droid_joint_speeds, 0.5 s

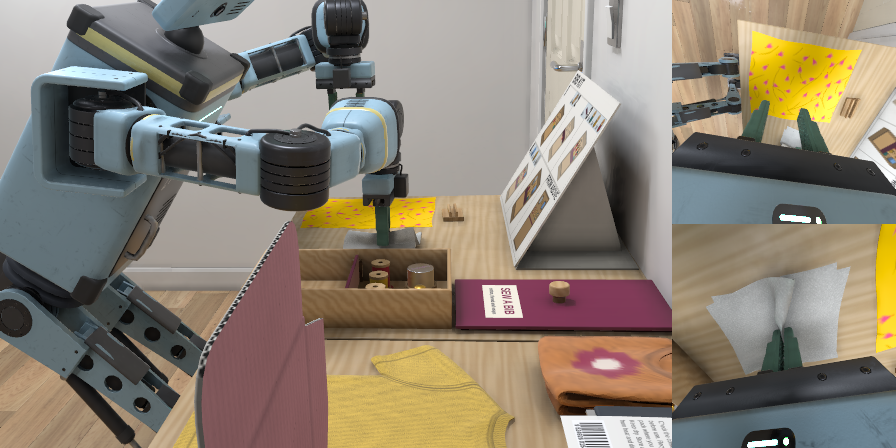R joints 116 25 -85 102 -96 93 -96, 493 -75 22, 0 0 -100, 12 99 0, 3. L joints 135 44 -77 121 108 -103 -16, 414 171 183, 0 0 -100, 99 -11 0, 40. Torso joints 302. Base. Camera 574 -1426 467, -12 95 -29, 99 11 -5

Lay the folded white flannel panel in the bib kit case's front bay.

[0.23, -0.03, 0.18, -0.02, 0.26, 0.23, 0.02, 0.97, 0.00, 0.00, 0.00, 0.00, 0.00, 0.00, 0.00, 0.63, 0.000, 0.000, 0.000, 0.000]
